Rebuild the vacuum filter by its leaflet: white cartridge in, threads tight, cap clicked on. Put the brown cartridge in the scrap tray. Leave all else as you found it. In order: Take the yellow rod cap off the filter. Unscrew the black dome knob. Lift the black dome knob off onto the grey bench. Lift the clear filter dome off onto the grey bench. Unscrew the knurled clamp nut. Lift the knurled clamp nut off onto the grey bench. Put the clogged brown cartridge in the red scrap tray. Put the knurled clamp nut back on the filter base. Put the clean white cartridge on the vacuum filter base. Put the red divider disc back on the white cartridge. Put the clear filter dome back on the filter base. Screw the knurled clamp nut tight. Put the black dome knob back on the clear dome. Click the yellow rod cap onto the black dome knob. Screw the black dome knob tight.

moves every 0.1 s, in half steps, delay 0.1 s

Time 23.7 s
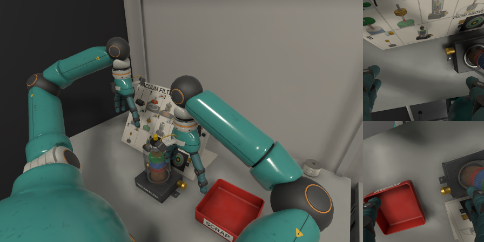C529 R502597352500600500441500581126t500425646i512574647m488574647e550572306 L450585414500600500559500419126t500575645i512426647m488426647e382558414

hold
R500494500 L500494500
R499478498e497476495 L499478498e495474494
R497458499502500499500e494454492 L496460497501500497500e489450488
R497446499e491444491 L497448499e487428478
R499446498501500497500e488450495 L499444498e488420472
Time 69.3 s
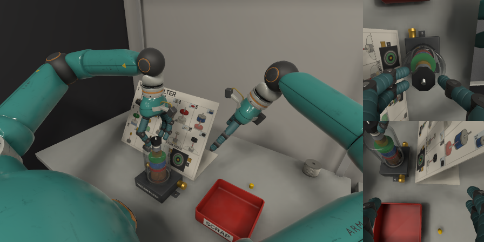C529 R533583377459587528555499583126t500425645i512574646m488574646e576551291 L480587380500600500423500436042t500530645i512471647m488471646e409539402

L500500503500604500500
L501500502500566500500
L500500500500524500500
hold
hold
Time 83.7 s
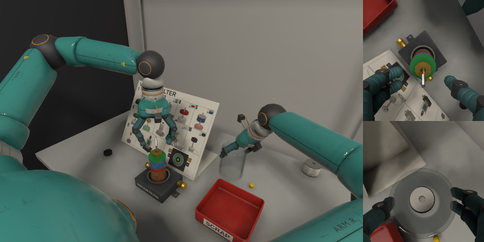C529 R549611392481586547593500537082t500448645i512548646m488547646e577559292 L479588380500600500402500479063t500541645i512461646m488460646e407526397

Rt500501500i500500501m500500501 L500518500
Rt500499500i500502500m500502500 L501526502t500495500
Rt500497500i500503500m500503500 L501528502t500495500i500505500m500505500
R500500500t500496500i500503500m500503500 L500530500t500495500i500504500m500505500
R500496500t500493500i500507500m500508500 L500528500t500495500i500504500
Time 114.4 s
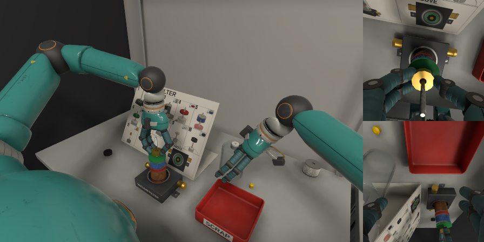C529 R536598361458587528445500417110t500435645i512562647m488563647e581563275 L480598380500600500591500458023t500521645i512481646m488481646e408530398

L503498503500382500500
L501498502502382499500
L501498502501380502500e501470483
L501500502501380502500
L501500502501382502500
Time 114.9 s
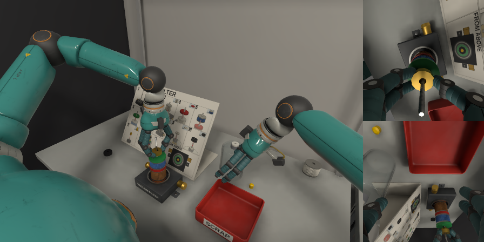C529 R536598361458587528445500417110t500435645i512562647m488563647e581563275 L480598380500600500578500562022t500520644i512481646m488480646e409523395

L500500503500382500500
L500498503500380500500e505470478
L498498501501380502500
L498496501501382502500
L498496501501382502500
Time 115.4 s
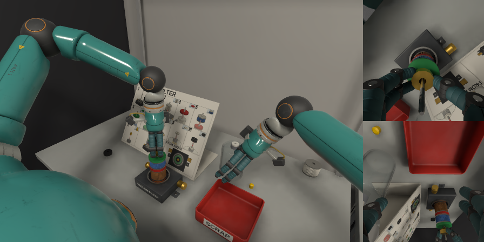C529 R536598361458587527445500417110t500435645i512562647m488563647e581563275 L480598380500600500478500598022t500521644i512481646m488480646e410516389

L498494501501390502500e508466469
L500494500501430502500
hold
L500500500500496500500
L498500501
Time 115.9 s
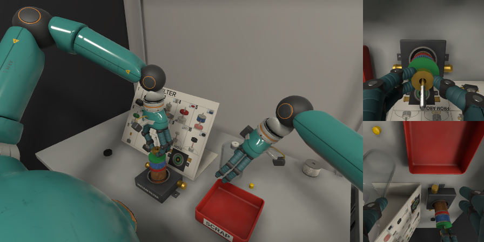C529 R536598361458587528445500417110t500435645i512562647m488563647e581563275 L480597380500600500424500565022t500521644i512481646m488481646e412510384

hold
R497498500t500506500i500496500m500496500 L500498500t500481493
R484496503t500507500m500495500 L500484500t500482493i500516494
R465490506i500495500m500495500 L500466500t500483494m500514495
R435482510i500495500m500495500 L500442500i500515495
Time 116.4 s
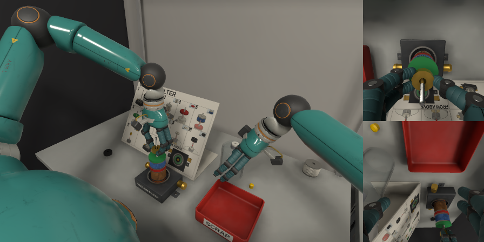C529 R534598362458587527445500417102t500441645i512559647m488560647e581563276 L480595380500600500424500565023t500521645i512481646m488481646e411509384

R406476516i500495500m500495500 L500424500t500483494
R385474522t500501500i500495500m500495500e482490578 L497426503e479492494
R374478525t500502500i500497500e474486590 L491444508e478504505
R376492527t500503500e467492594 L473482520e468512514
R387508528t500503501i500497500m500496500e463498586 L452518533
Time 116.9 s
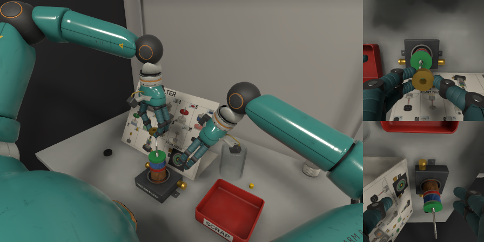C529 R506592367459587527445500417093t500443645i512553647m488554646e577561293 L478578381500600500424500565023t500521645i512481646m488481646e406507382

R417532526t500502500i500499500m500499500 L435554544500498500500t500484494i500514495m500513496
R446552523t500505500i500496500m500496500 L425574551
R464560520t500501500i500501500m500501500 L423588552500498500500
R475552516 L425592551500498500500
R482540513t500498500 L428600548500498500500
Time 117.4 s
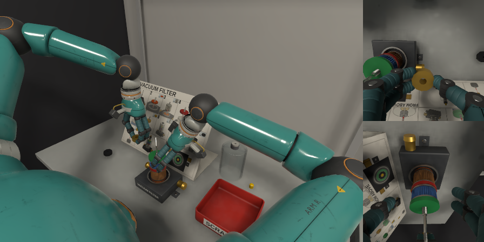C529 R489602373459587527445500417086t500448645i512551647m488551646e569565310 L461594393500600500423500564023t500521645i512481646m488481646e390515389

R487528509 L434604543500498500500
R493514504m500501500 L444606537500498500500e465560527
L455604530500498500500
L473588518
L490568506
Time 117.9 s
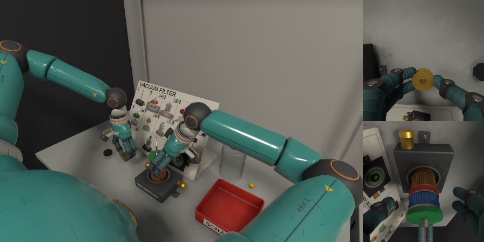C529 R486608375459587527445500417089t500446645i512553647m488553646e567569313 L444625405500600499422500563023t500521645i512481646m488481646e379530396

R502500499 L498546501
L500530500
L500516500
hold
hold
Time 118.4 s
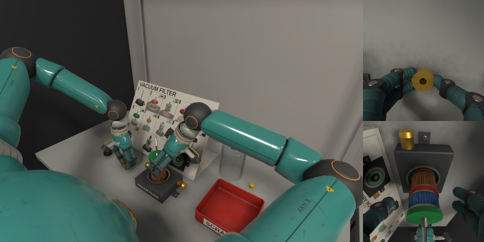C529 R486608375459587528445500417089t500446645i512553647m488553647e567569313 L443634405500600500422500563023t500521645i512481646m488481646e381535399

hold
hold
R495508504t500505500i500496500m500496500 L500504500t500488496i500510497m500509497
R492516506i500495500m500495500 L500502500t500496499i500504499m500503499
R489522509t500505500m500495500 Lt500501500i500499500m500499500
R488524510i500495500m500495500 Lt500502500i500498500m500498500
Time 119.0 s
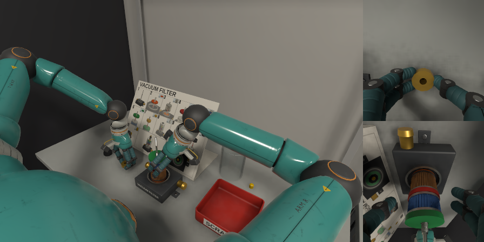C529 R485610376459587528445500417084t500449645i512550647m488550646e567570314 L443634405500600500422500563023t500522645i512481646m488481646e381535399

R488528510i500495500m500495500 L498498501t500503500i500497500m500497500
R487526509t500502500i500495500m500495500 L498492501t500504500i500496500m500496500
R488522508t500503500i500495500m500495500 L500476500t500512500i500486500m500486500
R491518505t500503500i500495500m500495500 L502464499t500516500i500482500m500482500
R495512504t500503500i500495500m500495500 L500460500m500485500
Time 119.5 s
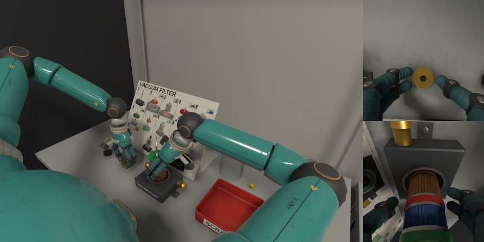C529 R481617378459587527445500417073t500453645i512543647m488543646e564574317 L443630405500600500422500563041t500530645i512472647m488472647e380534398

Rt500504500i500495500m500495500 L500464500e491484489
Rt500505500i500495500m500495500 L500472500e497482490
Rt500505500i500495500m500495500 L500482500e498490494
Rt500505500i500495500m500495500
Rt500505500i500495500m500495500 L500498500
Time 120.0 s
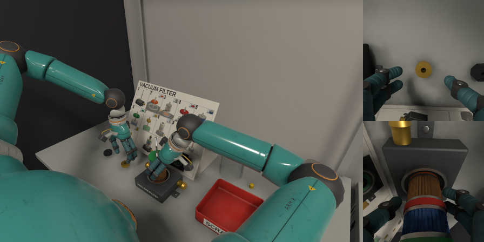C529 R481618379459587528445500417060t500459645i512536647m488536646e564575317 L443623405500600500422500563063t500541645i512460647m488460646e378530396

Rt500505500i500495500m500495500
Rt500505500i500499500m500495500
R500500500t500505500i500501500m500495500
Rt500505500m500501500
Rt500501500i500499500m500499500
R500498500t500506499i500494499m500494499
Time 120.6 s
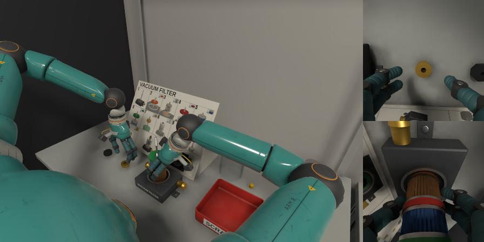C529 R481618379459587528445500417050t500466646i512534647m488532647e564575317 L443623405500600500422500563063t500541645i512460647m488460646e378530396

R500492500t500511497i500489498m500488497
R500480500t500515496i500487497m500486497
R500462500
R500444500t500515496i500487497m500486497e500462503
R500430500i500488498e500454503
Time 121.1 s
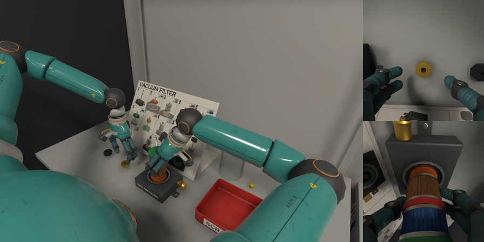C529 R481612379459587528445500417047t500467645i512532646m488530646e564573318 L443623405500600500422500563063t500541645i512460647m488460646e378530396

R500420500e497454503
R501418502m500487497e495456504
R501418502e493452504
R500420500
R500418500
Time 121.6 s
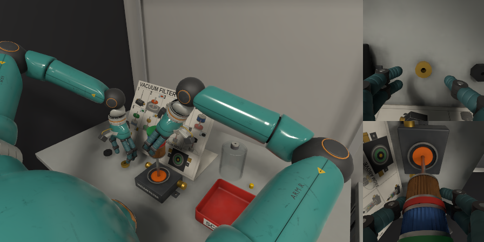C529 R481591379459587528445500417047t500467645i512532646m488530646e563560319 L443623405500600500422500563063t500541645i512460647m488460646e378530396

R500426500
R500436500
R500454500
R500472500
R500486500
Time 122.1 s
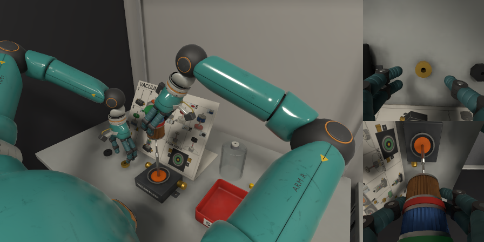C529 R481574378458587528445500417047t500467645i512531646m488530646e560551320 L443623405500600500422500563063t500541645i512460647m488460646e378530396

R500494500
hold
hold
R507496496t500516496i500487497m500486497 L500508500t500496500i500504500m500504500
R516494491t500517496i500486497m500485497 L500518500t500495500i500505500m500505500
R536500480 L500524500500498500500i500505500
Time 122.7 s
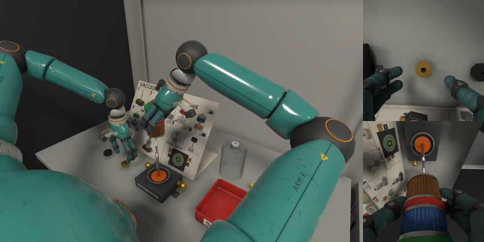C529 R481573378458587528445500417047t500467645i512531646m488530646e560550319 L443623405500600500422500563063t500540645i512460647m488460646e378530396

R555512469e541514452 L500528500t500495500i500505500m500505500
R576524459500498500500e552520432 L500530500t500495500i500505500m500505500
R585534454e555526419 L500528500i500505500m500505500
R586540453500498500500e550530413 L500524500t500495500i500505500m500505500
R583544453e543530411 L500520500t500495500i500505500m500505500
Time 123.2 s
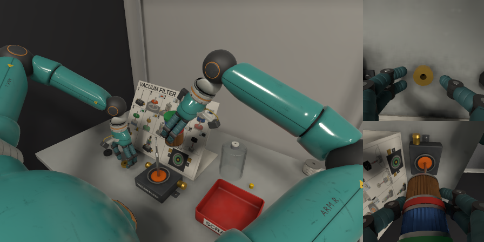C529 R495576371458587528445500416046t500467645i512531646m488530647e571554305 L443630405500600500422500562049t500533645i512467647m488467647e380533398

R582548454500498500500e536524406 L500512500i500505500m500505500
R585554454 Lt500496500i500505500m500505500
R583554456499498498500 Lt500496500i500505500m500505500
R577560455 Lt500496500i500505500m500505500
R573564459500498500500 Lt500496500i500505500m500505500
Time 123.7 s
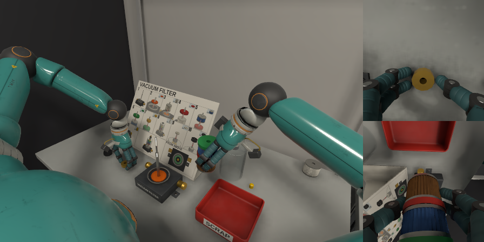C529 R518589358458586527447501416046t500467645i512531646m488530647e581561279 L443634405500600500421500562036t500527645i512474647m488474647e382534399

R570570462500498500500 Lt500496500i500505500m500505500
R559574468e499502438 Lt500496500i500505500m500505500
R546578474499498498500e498504457 Lt500501500i500501500m500505500
R525578486e499514480 Lt500496499i500503499m500502499
R507576496 Lt500490496i500508497m500507497
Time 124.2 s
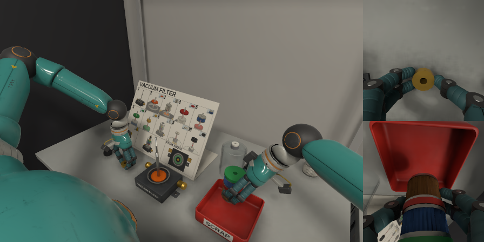C529 R537611347457587526448500414046t500467645i512531646m488530647e581564260 L443633405500600500421500562026t500523646i512479647m488480647e381534399

R500566500 Lt500483494i500511496m500509496
R500552500 L500500500t500488496i500509497m500508497
R502536499500500500500 L500492500t500488496
R500522500 L500484500i500509497m500508497
R500512500 L500474500t500488496i500510497
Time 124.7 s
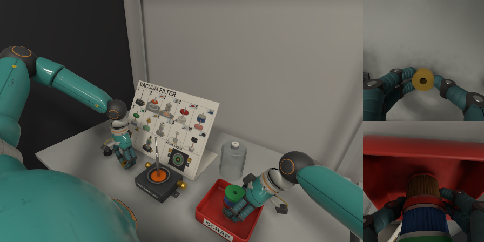C529 R538626347457587525449500414046t500467645i512531646m488530647e581570260 L443633405500600500421500562024t500522645i512480646m488481646e382534398

L500468500m500509497
L500472500t500486495i500511496m500510497
L500480500t500484495i500513496m500511497
L500490500t500484494m500512496
hold
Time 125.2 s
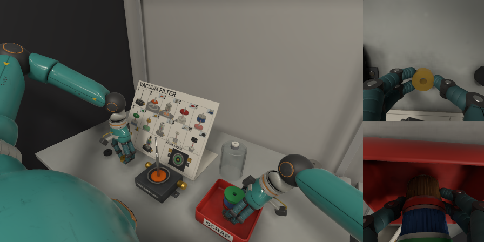C529 R538628347457587526449500414046t500467645i512531646m488530647e581570260 L443627405500600500421500562023t500522645i512480646m488481646e379531397

hold
Rt500513497i500490498m500489497 L502488506500502500500
R502500499t500504499i500496499m500496499 L508472512
Rt500499500i500501500m500501500 L512448524500504500500
Rt500498500i500502500m500502500 L517426533500508500500
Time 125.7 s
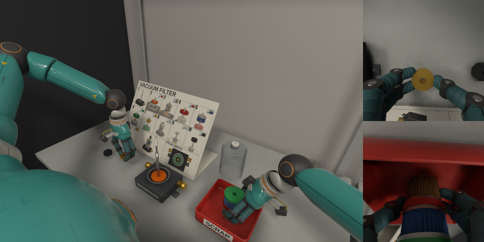C529 R538628347457587525449500414047t500467645i512531646m488530646e581570260 L444623406500600500422500563023t500521645i512480646m488481646e378531396

Rt500497500i500503500m500503500 L522406542500510500500
R502498499t500496500i500504500m500504500 L525396545500510500500
R505488496t500487500i500512500m500513500 L524394547500512500500e521470488
R512476492t500482500i500519500m500520500 L524394547501512502500
R522454486t500485500 L522402542501510502500
